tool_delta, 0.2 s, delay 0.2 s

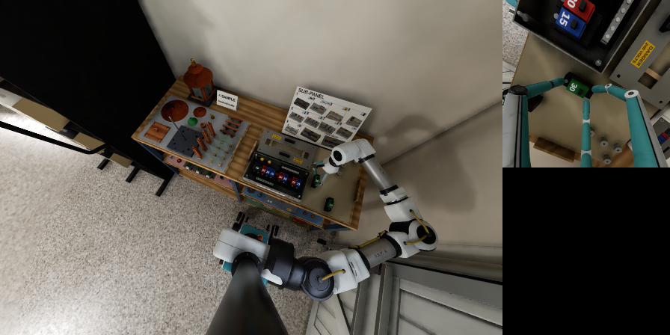R 382 912 313, 0 100 0, 38 0 92, 52, tips 0 -56 200, 18 10 200, -17 10 200. Base. Camera 988, -1 93 37, 100 1 0

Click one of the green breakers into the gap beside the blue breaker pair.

R500498507500500500499t500500500i500500500m500500501
